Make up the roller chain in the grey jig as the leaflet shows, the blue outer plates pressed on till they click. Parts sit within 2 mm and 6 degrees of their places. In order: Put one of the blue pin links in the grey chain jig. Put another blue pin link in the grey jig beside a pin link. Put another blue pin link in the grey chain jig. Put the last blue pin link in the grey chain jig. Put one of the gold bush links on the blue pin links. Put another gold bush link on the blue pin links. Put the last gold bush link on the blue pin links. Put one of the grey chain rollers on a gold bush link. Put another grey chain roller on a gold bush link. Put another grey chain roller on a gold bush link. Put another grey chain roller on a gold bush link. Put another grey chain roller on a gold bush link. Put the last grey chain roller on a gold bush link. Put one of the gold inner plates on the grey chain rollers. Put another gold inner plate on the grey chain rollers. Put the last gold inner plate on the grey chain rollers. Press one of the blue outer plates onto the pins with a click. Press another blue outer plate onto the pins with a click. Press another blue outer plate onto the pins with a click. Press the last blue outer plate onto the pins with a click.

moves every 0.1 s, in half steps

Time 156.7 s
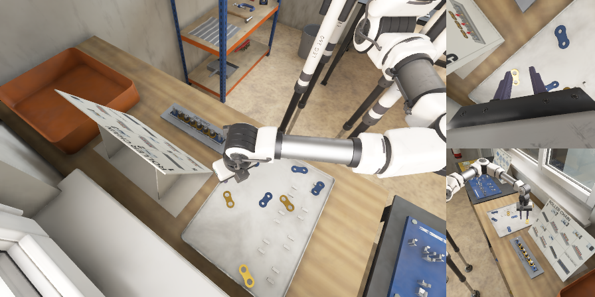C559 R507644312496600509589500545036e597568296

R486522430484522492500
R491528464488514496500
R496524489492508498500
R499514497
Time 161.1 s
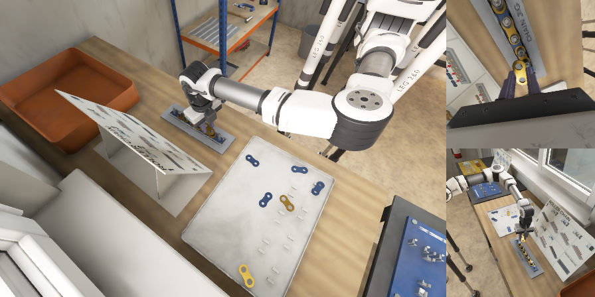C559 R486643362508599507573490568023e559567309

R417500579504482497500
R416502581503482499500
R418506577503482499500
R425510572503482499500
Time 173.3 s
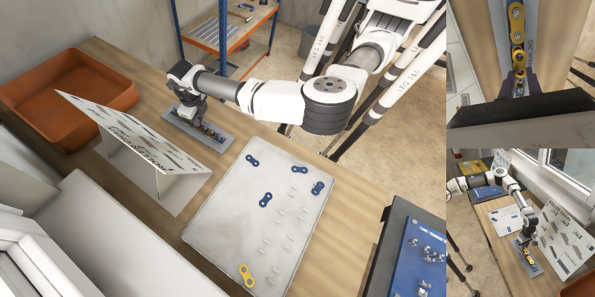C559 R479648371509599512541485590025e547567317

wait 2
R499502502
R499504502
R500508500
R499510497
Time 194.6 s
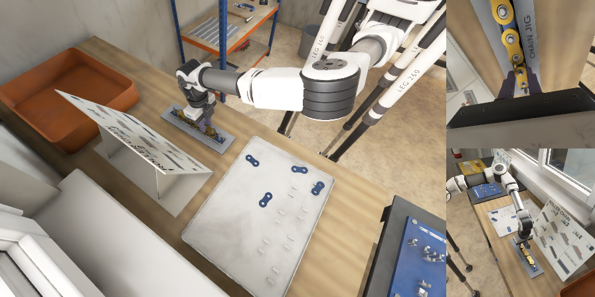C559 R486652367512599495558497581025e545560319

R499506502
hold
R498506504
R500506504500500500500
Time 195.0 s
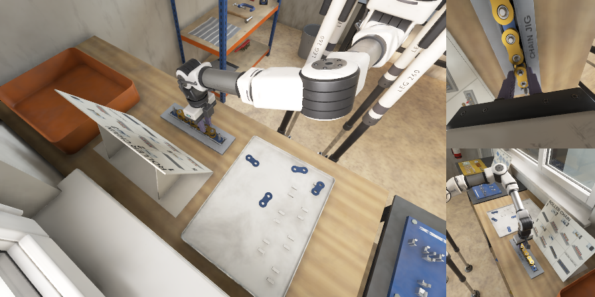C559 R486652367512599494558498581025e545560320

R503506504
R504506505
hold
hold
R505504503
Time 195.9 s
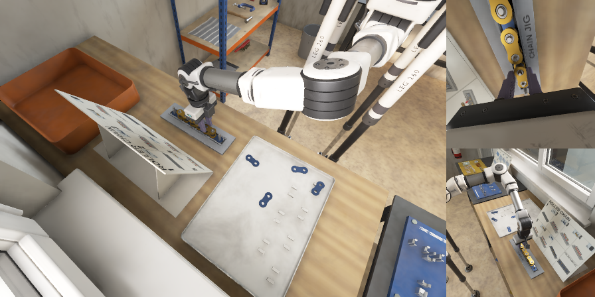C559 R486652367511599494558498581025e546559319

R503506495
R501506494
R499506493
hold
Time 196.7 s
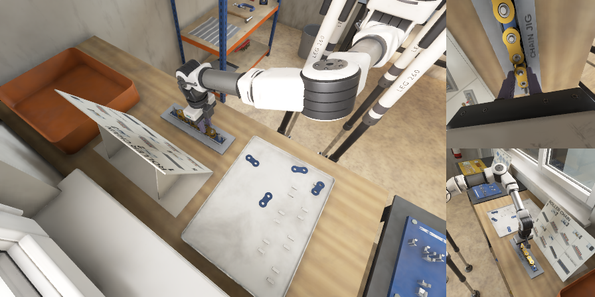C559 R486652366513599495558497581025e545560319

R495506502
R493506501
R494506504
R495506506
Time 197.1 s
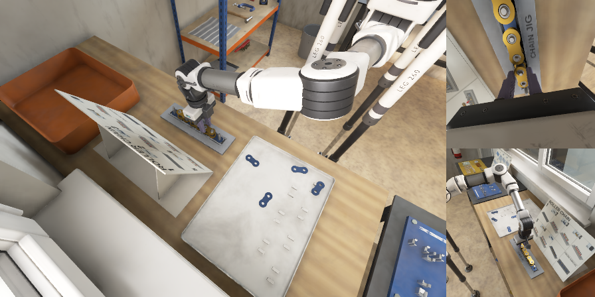C559 R486652366513599494558497582025e545560320

hold
R497504505
R500504504501498503500
R501504503
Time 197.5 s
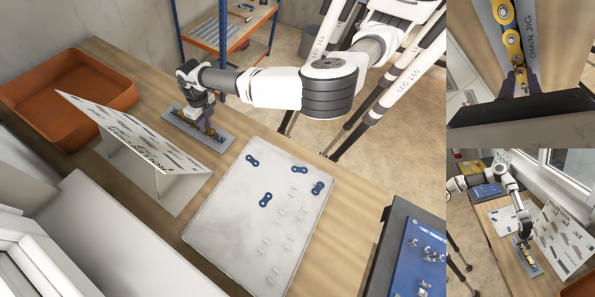C559 R486652367512599494557498582025e545560320

R504504502
R504506500
hold
R503506499501500498500
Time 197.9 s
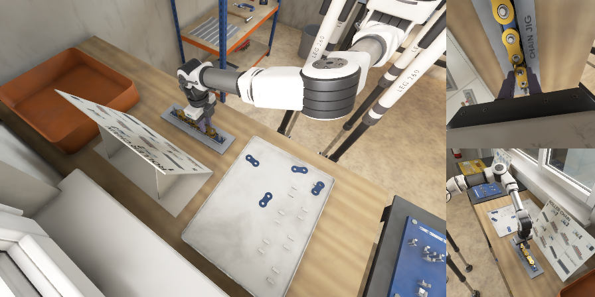C559 R486652367511599494557498582025e545559319

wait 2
R504506500
R505506503
R505506503
R508506502
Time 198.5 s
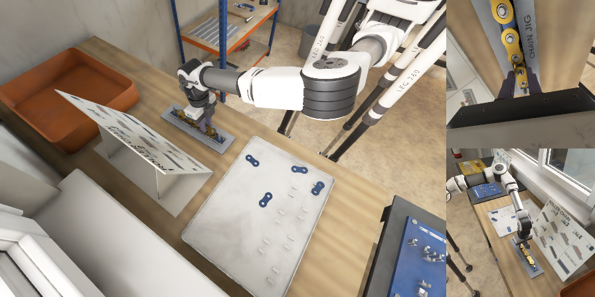C559 R486652367511599494557499582025e545559319

R508506502
R510506503
R512506504
R513508502
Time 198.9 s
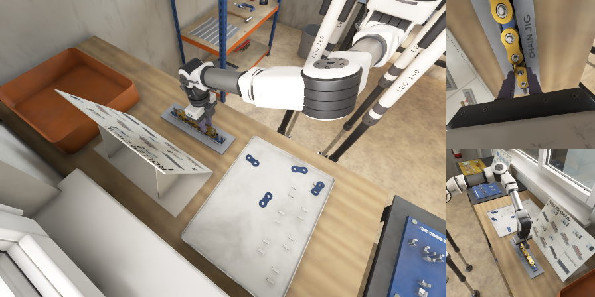C559 R486652367510599494557499582025e546559319

R500500500500500500500
hold
hold
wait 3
R502500501501500498500
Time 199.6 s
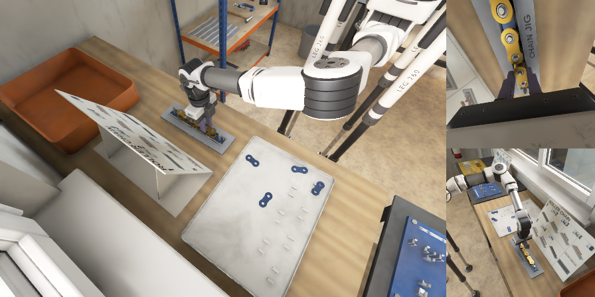C559 R486652367510599493557499582025e546559319

R502500501502502496500
R502502501502502496500
R500506500
hold
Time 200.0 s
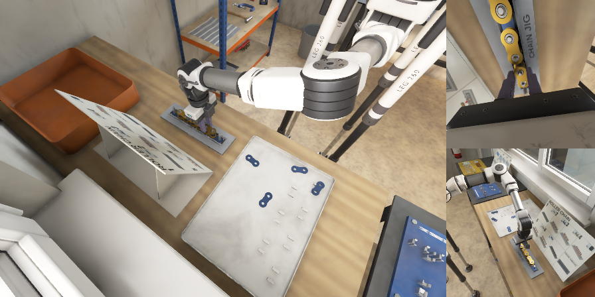C559 R486652367512599494558498581025e546560319

hold
R500500500
hold
hold
hold
R500500500500500500515
R500500500500500500510
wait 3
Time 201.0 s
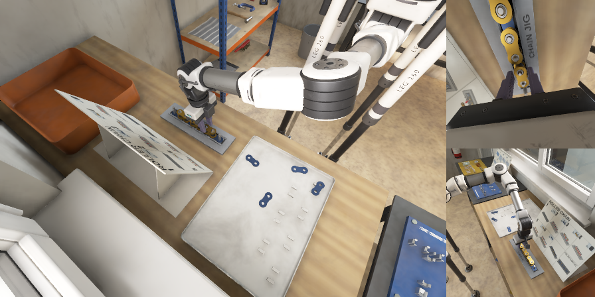C559 R486652367512599494558498581035e546560319

hold
R501494498
R507478495
R523468485
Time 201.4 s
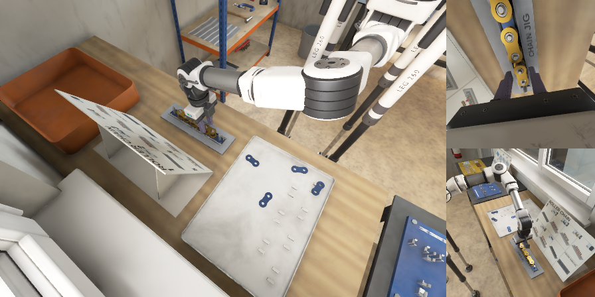C559 R487650366512599494558498581035e546558319

R555474463503504504504
R579488441504510506500
R591496432505512507500
R593498433504512506500
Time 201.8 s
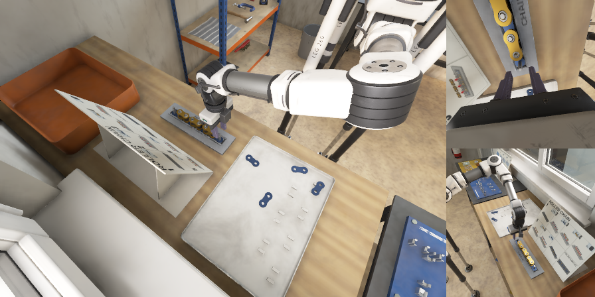C559 R501647356508600496562498578035e563553309

R593500435504512506504
R592502434504512506497
R590504434506510505500
R578508443504508505500
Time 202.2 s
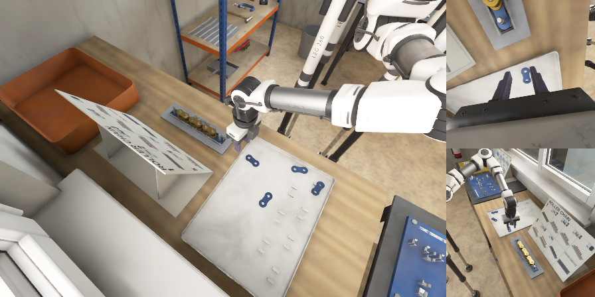C559 R520647343502600499569499573039e588549300

R552514464503506504507
R524518483
R508516493500502500500
R504508497
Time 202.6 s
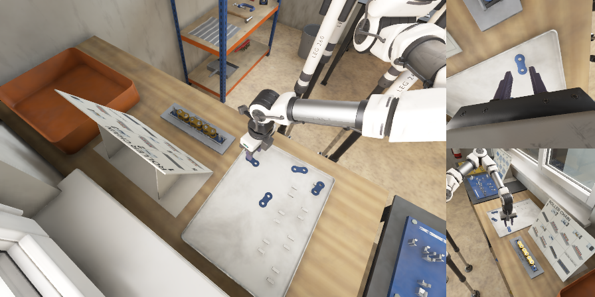C559 R527650338500600500571499571036e598550299

hold
hold
hold
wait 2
R500512500
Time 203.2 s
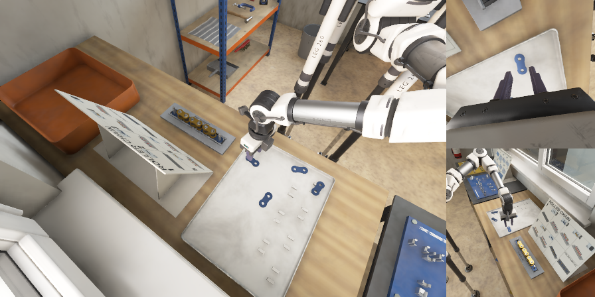C559 R527650338500600500571500570036e598550299

R500526500502502501500
R500538500
R500542500
R500538500
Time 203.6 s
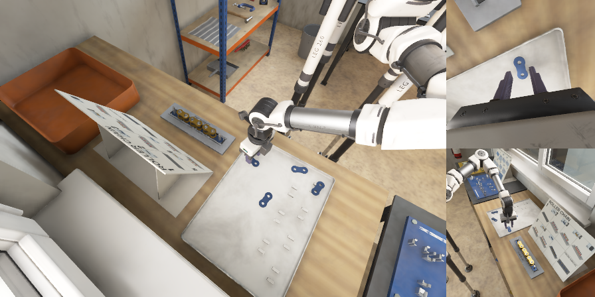C559 R527657338500600501572499570036e596555298

R500530500
R500518500
R500510500
hold
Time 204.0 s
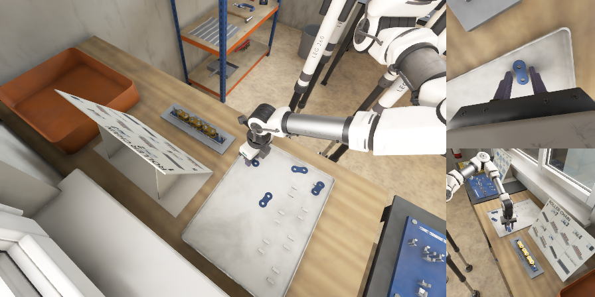C559 R527661338500600501572499570036e595558298

hold
R500500500500500500464
hold
hold
hold
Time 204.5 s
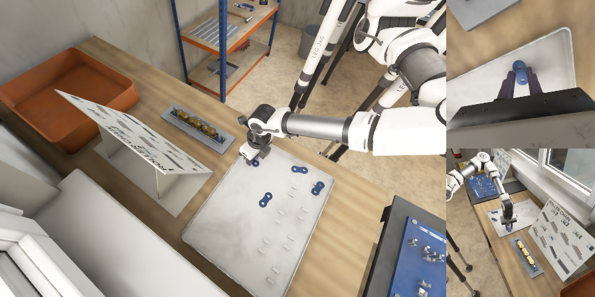C559 R527661338500600501572499570023e595558297

hold
hold
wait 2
R499480502
R493456505
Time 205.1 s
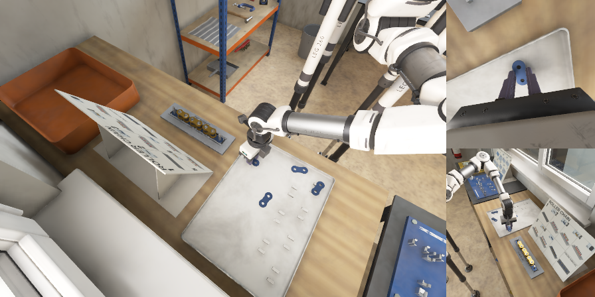C559 R527659338500600501572499570022e595557298

R478434516
R460426531501498498500
R437438544502496496500
R421458554504494497500
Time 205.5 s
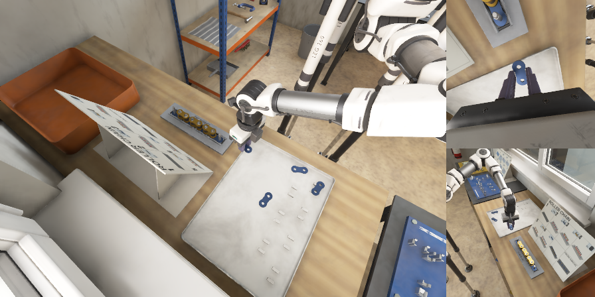C559 R517646345501600502570498571022e589550300

R413478561504494497500
R410490562504494497500
R409498564504494497500
R409500564504494497500
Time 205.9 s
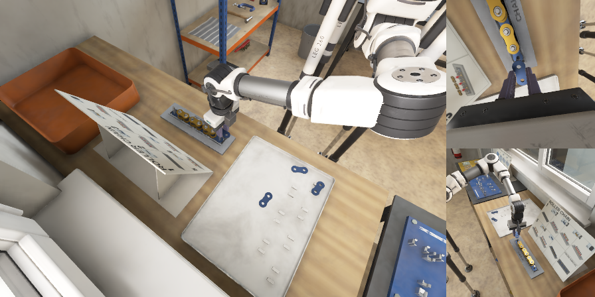C559 R499644358504600504567494574022e569553306

R409500564503494499500
R412498563503494499500
R412500563505494498500
R409500564505494498500
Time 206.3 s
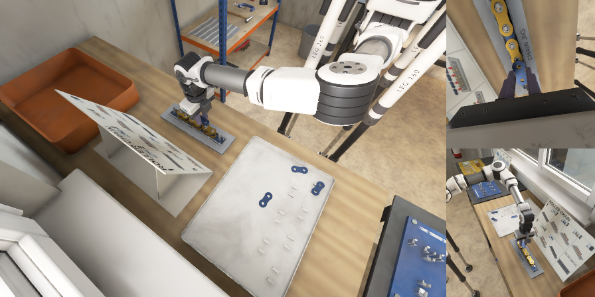C559 R480644371506600507563491577022e550558316

R409500564504494497500
R412502563503494499500
R414508559503494499500
R420512556503494499500
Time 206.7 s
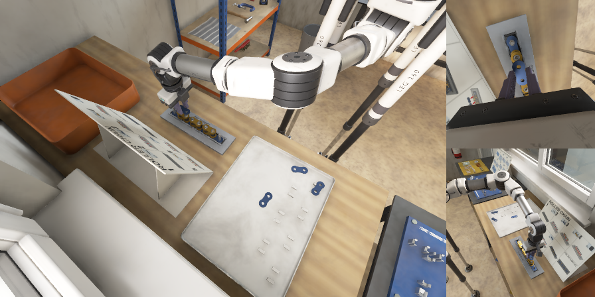C559 R462645383508599510560488579022e534564330

R443516541503494499500
R467518521
R486514506
R495508502
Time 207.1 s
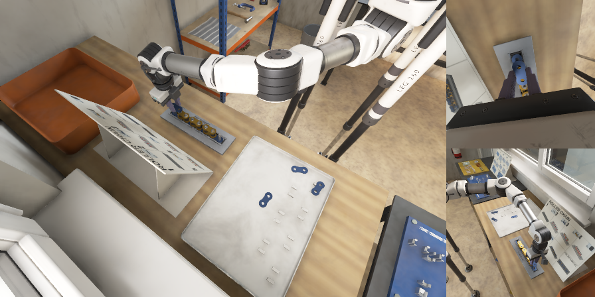C559 R456648388508599511558487580022e528569339

R497502501
hold
hold
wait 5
R500502500
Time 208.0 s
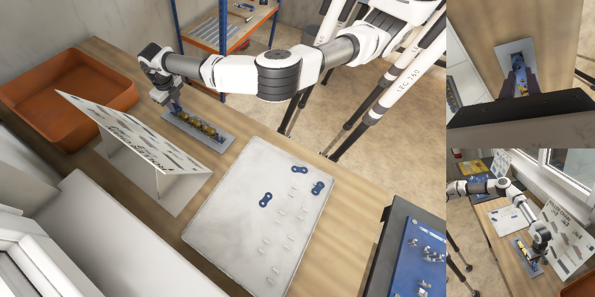C559 R455648388507599511558487580022e528569339

R501506498
R501508498
R500508500
R503506504499500502500
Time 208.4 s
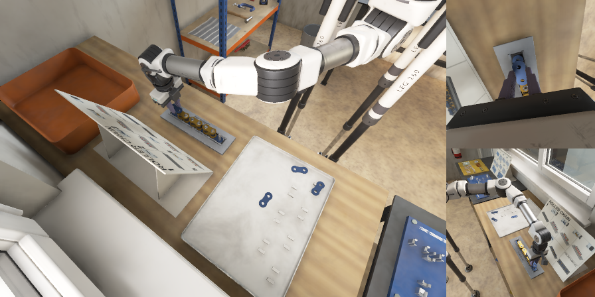C559 R456650388507599511558487580022e528569339

R503504504493500505500
R500502500485500512500
R500504500483500512500
R500506500
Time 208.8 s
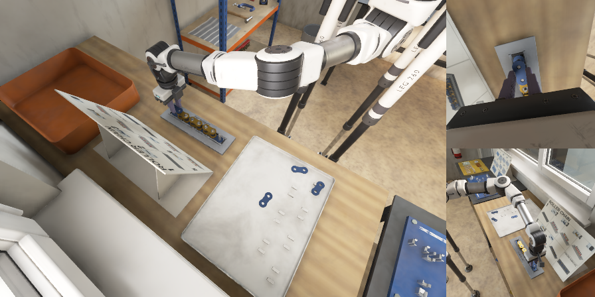C559 R456650388501600501559498581022e528567339

R500508500
R500510500
R500508500
R500508500
hold
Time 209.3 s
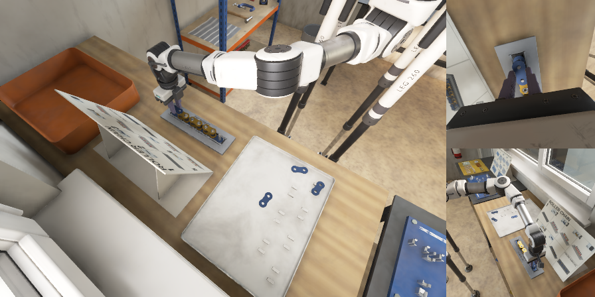C559 R456651388500600501559499581022e528567340

hold
R500502500
R500496500
hold
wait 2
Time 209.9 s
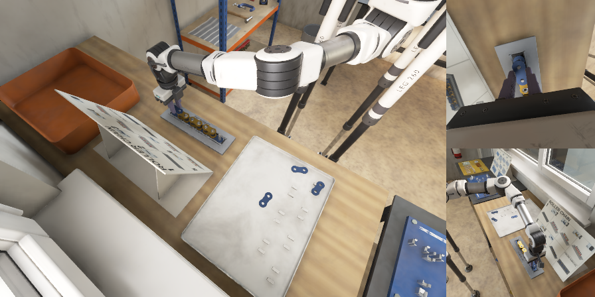C559 R456651388501600501559498581022e528567340

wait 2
R500500500
R500502500500500500515
R500502500500500500509
R500500500
hold
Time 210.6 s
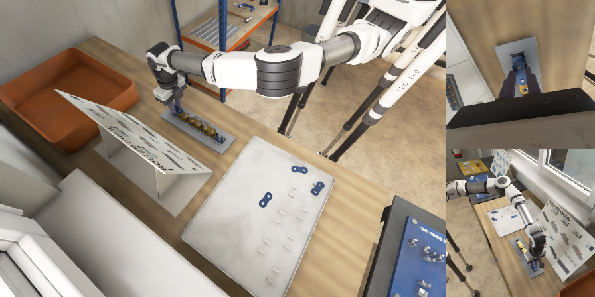C559 R456651388501600501559499581022e528567340

hold
hold
R501498498
R508486493
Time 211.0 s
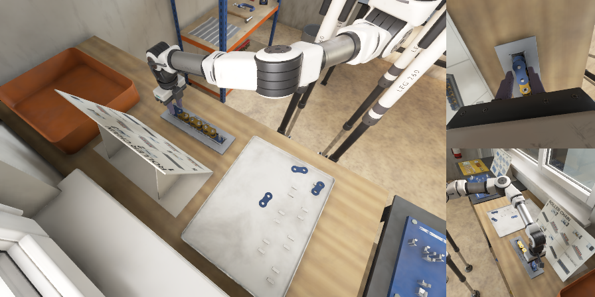C559 R456651388501600501559498581031e528567339

R518472482500496500504
R539476459499484502500
R559490433500470500500
R572500420500462500500
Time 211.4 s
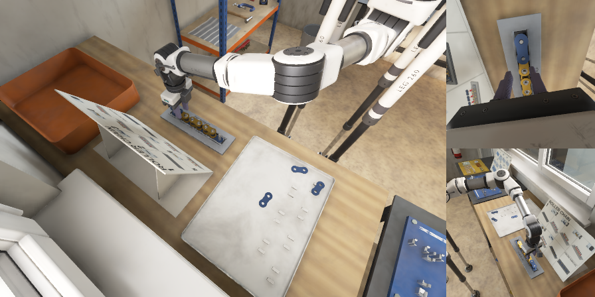C559 R465647378500600501546499589035e535562331

R575500419500460500500
R575500419500460500500
R575500419501460498500
R575502419501460498500
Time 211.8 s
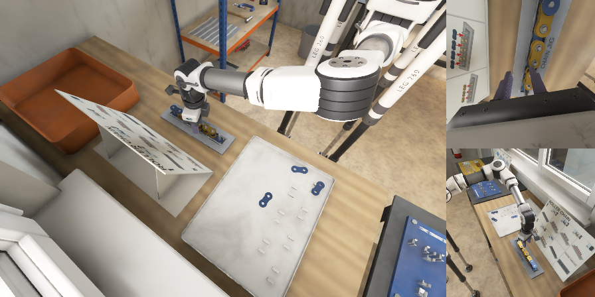C559 R481647361499600501519499598035e550556316

R574502421499460497500
R574500421499460497500e579470459
R573500418500462500500
R573500418500462500500
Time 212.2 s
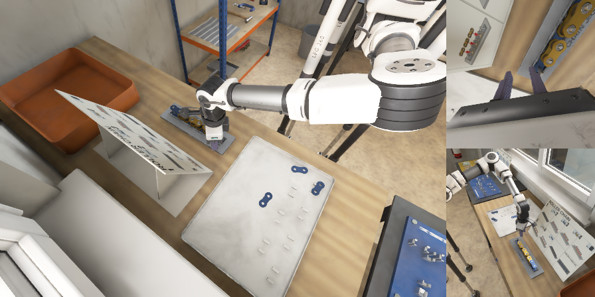C559 R496647345499600501491499600035e567551307

R575500419501460498500
R575500419501460498500
R575500419498460499500
R575500419498460499500
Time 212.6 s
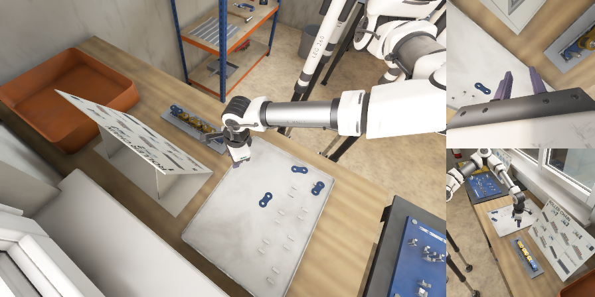C559 R511647328500600501463499593035e585547302

R575500419501462498500e593500485
R575500419501462498500e598516485
R576502422500460500500e594510492
R576502422500460500500
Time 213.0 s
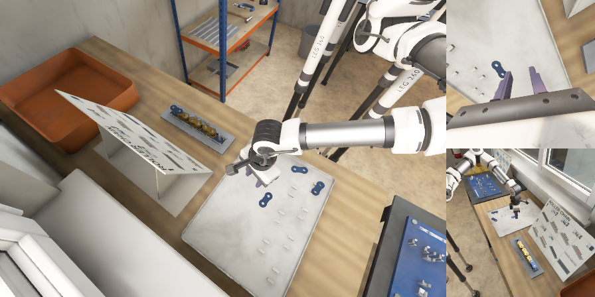C559 R527647311499600501438499578035e605548299

R569502425500464500500
R547510448500474500500
R524518474501484498500
R509516491
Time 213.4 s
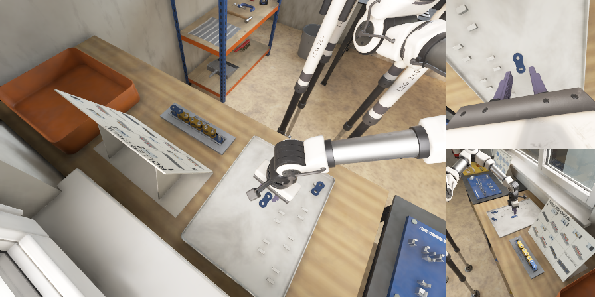C559 R535649302500600502426499567035e615548300

R505508496498498499500
R501502498
hold
hold
hold
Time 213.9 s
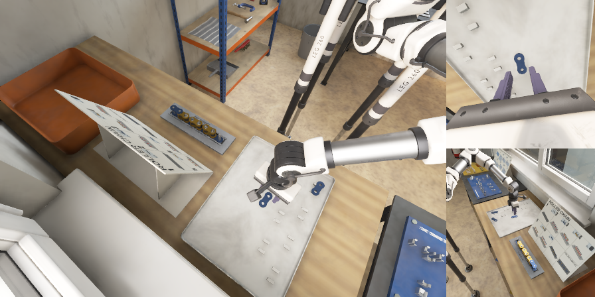C559 R535650302500600501425499567035e615548300

hold
R498512499
R498526499500498500500
R498538499
R499542497
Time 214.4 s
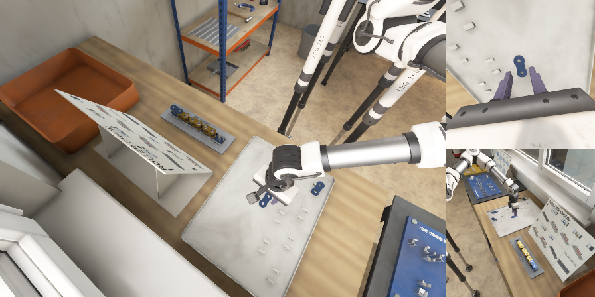C559 R535654302500600501425499566035e614551299

R501538498
R500530500
R500518500
R500510500
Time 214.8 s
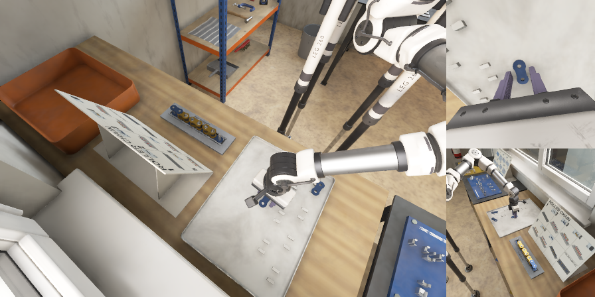C559 R535661302500600501425499566035e612555298

R500504500
hold
hold
R500500500500500500465
hold
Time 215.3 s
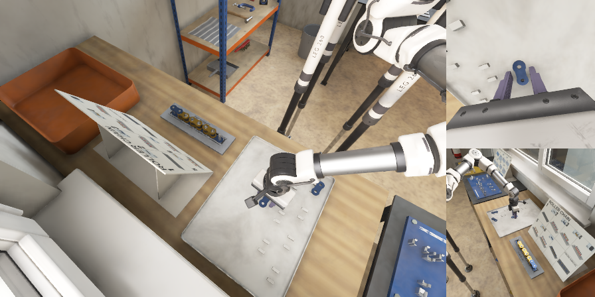C559 R535661302500600501425499566035e612555298

hold
hold
hold
hold
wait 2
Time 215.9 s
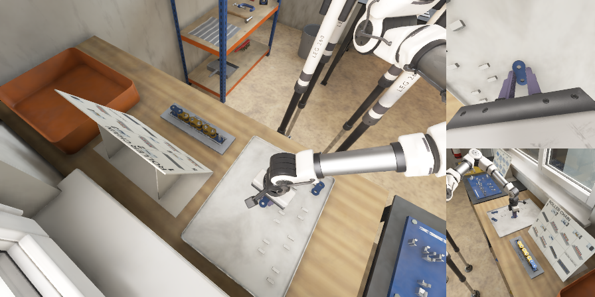C559 R535661302500600501425499566022e612555298

R500476500
R495452504500502500500
R483432520500510500500
R468432537500518500500
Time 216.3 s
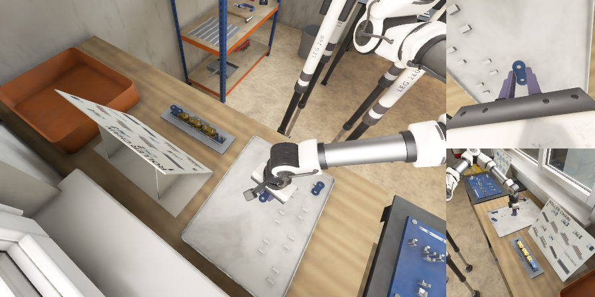C559 R533651304500600500428499569022e613550299

R451450556502530501500
R441476568504536502500
R435494575504540502500
R433500574504540502500
